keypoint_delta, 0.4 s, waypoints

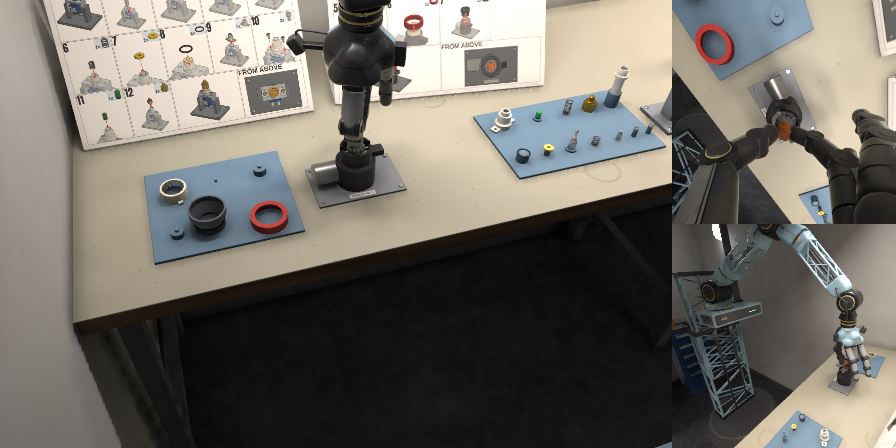R 31 582 754, 0 100 0, 21 0 98, 13, tips 0 -19 175, 30 97 176, 0 17 176, -30 96 176. Base. Camera 693, 0 73 69, 100 0 0

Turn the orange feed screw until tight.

R498499499490501522511500480t500522490i500499500m500469484r500499500 B500500500
